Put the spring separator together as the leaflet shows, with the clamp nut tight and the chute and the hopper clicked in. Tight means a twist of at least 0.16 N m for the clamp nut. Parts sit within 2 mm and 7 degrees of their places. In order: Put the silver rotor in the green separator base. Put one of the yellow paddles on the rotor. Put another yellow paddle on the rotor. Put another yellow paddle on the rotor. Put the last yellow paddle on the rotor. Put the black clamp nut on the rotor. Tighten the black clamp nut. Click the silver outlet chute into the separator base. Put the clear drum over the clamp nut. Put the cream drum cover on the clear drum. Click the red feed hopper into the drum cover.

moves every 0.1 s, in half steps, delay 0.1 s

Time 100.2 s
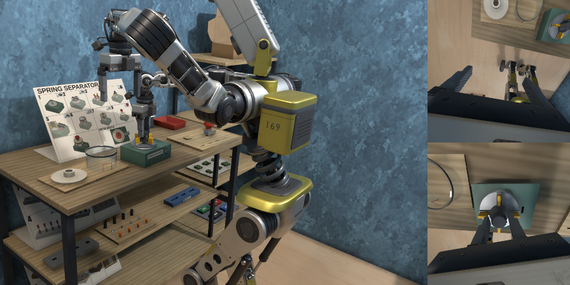C519 R439619591500600500526500597038e507562615 L435565514500600500562500578110e466514449

R500500500502468499500
hold
hold
R500500500500500500495
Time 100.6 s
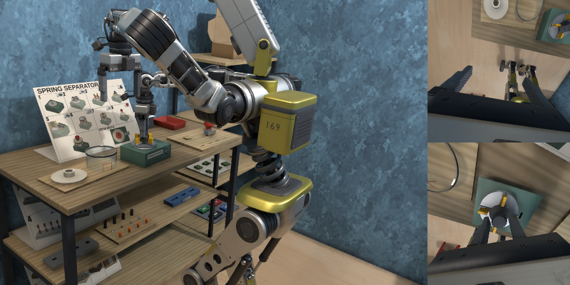C519 R439619591500600500506500600038e507562615 L435565514500600500562500578110e466514449

hold
R500500500500500500495
hold
R499500498498500501495
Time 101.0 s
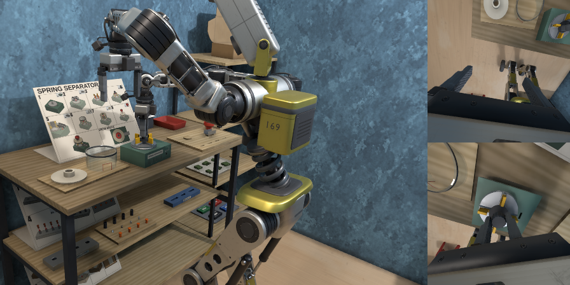C519 R439619591500600501506499600030e507562615 L435565514500600500562500578110e466514449

hold
R499500498500500500495
hold
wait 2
R499500498500520500500
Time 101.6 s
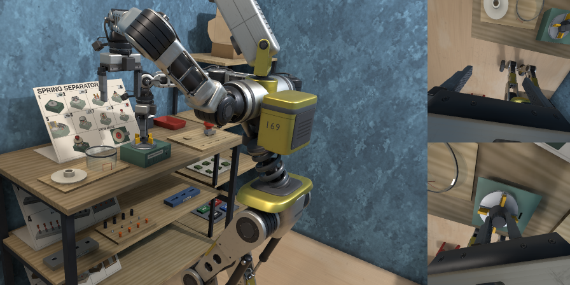C519 R439619591500600500506500600029e507562615 L435565514500600500562500578110e466514449

R501500497500544500500
R499500498500568500500
R499500498500586500500
R499500498500594500500
